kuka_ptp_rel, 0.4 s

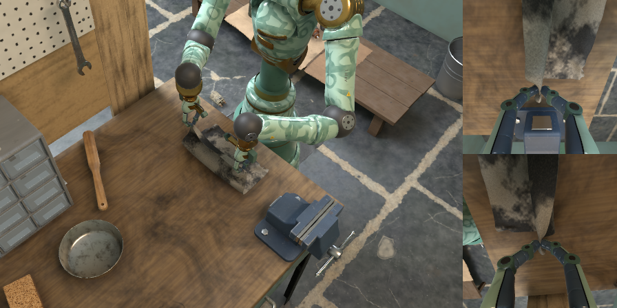R joints 29 2 -35 98 22 -115 46, 359 -7 913, 0 7 -100, 100 -7 0, 0, tips 0 -5 96, 0 5 97. L joints 30 35 -30 103 45 -107 30, 374 192 913, 0 0 -100, -100 7 0, 0, tips 0 6 97, 0 -5 98. Torso joints 458. Camera 919 584 1904, -46 -36 -81, -68 73 6

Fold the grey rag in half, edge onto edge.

R: PTP_REL {A1 0.14, A2 -0.06, A3 0.06, A4 -0.41, A5 -0.03, A6 0.22, A7 -0.17}
